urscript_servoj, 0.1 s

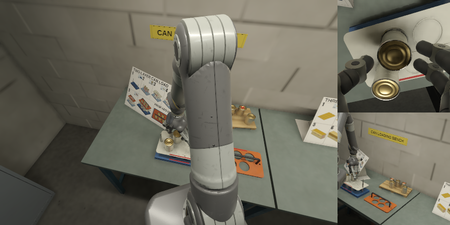R joints 2 28 -5 127 -3 29 120, 475 -45 156, 0 -1 -100, -74 -67 0, 63, tips 0 -44 175, 30 42 178, 0 42 178, -30 123 158. Torso joints 912. Base. Camera 15 135 927, 62 -18 -76, -28 -96 0
servoj([0.0305, 0.4840, -0.0825, 2.2234, -0.0481, 0.5035, 2.1017])
rq_move(150)
set_thumb([0.000, -0.044, 0.175])
set_index([0.030, 0.042, 0.178])
set_middle([0.000, 0.042, 0.178])
set_ring([-0.030, 0.123, 0.158])
set_torso([0.912])
set_base([0.000, 0.000, 0.0000])

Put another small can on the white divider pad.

servoj([0.0499, 0.4214, -0.0861, 2.2137, -0.0881, 0.5894, 2.0716])
rq_move(148)
set_index([0.030, 0.043, 0.178])
set_middle([0.000, 0.043, 0.178])
set_ring([-0.030, 0.124, 0.158])
set_base([0.000, 0.000, -0.0002])
